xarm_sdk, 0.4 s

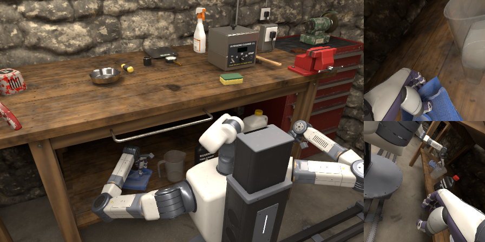R 198 -394 621, 0 -2 -100, 50 87 -1, 30, tips 15 24 125, 21 70 126, 4 69 125, -13 70 121, -28 72 109. L 613 183 453, -7 4 -100, -83 56 8, 38, tips 15 -19 124, 21 -73 125, 4 -72 125, -12 -73 121, -28 -75 109. Base. Camera -574 456 1477, 79 -35 -50, -41 -91 -2
right.set_servo_cartesian([197.7, -393.7, 620.5, -179.3, 0.6, 150.3])
right.set_gripper_position(268)
right.move_thumb(15.0, 24.3, 124.5)
right.move_index(20.8, 69.7, 125.8)
right.move_middle(4.2, 69.3, 125.5)
right.move_ring(-12.6, 69.5, 121.3)
right.move_little(-28.0, 71.9, 109.3)
left.set_servo_cartesian([612.8, 183.3, 452.9, 175.5, -0.4, -123.9])
left.set_gripper_position(339)
left.move_thumb(14.6, -19.2, 124.2)
left.move_index(21.1, -72.6, 125.2)
left.move_middle(3.7, -72.3, 125.1)
left.move_ring(-12.4, -72.7, 121.4)
left.move_little(-27.6, -75.2, 109.3)
base.move(0.0, 0.0, 0.0)

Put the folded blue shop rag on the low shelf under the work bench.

right.set_gripper_position(267)
right.move_thumb(14.9, 23.9, 124.5)
right.move_index(20.8, 70.4, 125.7)
right.move_little(-27.9, 71.8, 109.3)
left.set_servo_cartesian([617.7, 179.8, 453.2, 177.2, -0.2, -123.9])
left.set_gripper_position(434)
left.move_thumb(15.6, -13.5, 124.2)
left.move_index(21.1, -78.2, 125.2)
left.move_middle(3.7, -78.0, 125.1)
left.move_ring(-12.4, -78.4, 121.4)
left.move_little(-27.7, -80.6, 109.3)
